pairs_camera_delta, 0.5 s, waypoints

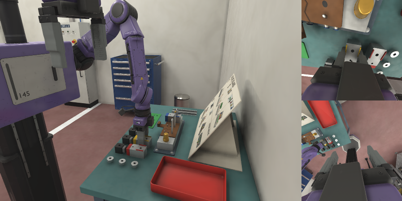R -137 -86 362, 2 94 35, -47 32 -82, 94. L -33 173 797, 2 94 35, -30 34 -89, 38. Base. Camera 468, -2 -94 -35

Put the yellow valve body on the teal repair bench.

R: position x=-2 y=+0 z=-1 | L: position x=-1 y=+2 z=+0 rotation rx=-0.1 ry=+0.0 rz=-0.2 grip=+15 | base forward=+1 left=+0 turn_left=-0.1
